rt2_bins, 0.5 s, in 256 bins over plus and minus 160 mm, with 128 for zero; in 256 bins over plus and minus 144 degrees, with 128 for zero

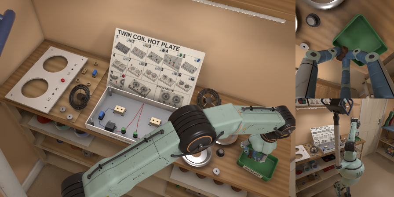R 396 -495 91, 0 0 -100, 1 -100 0, 7, tips 0 -17 146, 5 7 141, -5 7 142. Base. Camera -177 -218 1030, 57 17 -80, 35 -94 5

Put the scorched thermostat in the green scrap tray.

0 131 91 128 128 128 128 228 128 128 128 128 128 128 128 128 128 128 128 128
